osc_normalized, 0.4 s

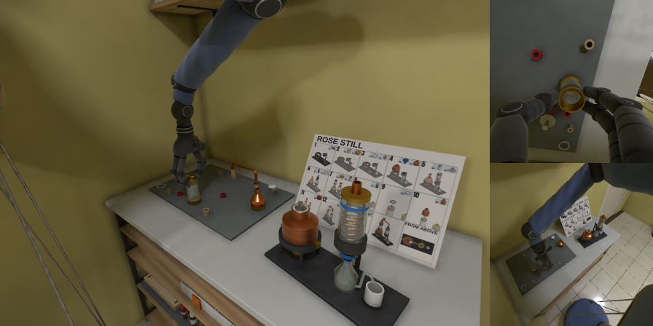R 622 8 111, -2 0 -100, -100 -8 2, 40, tips 0 -34 177, 15 29 178, -15 29 179. Base. Camera 102 -747 535, 68 62 -38, 65 -75 -5

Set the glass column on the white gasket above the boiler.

[0.000, 0.000, 0.000, 0.000, 0.000, 0.000, 0.72, 0.000, 0.131, -0.044, 0.000, -0.075, -0.024, 0.000, -0.078, -0.032, 0.000, 0.000, 0.000]
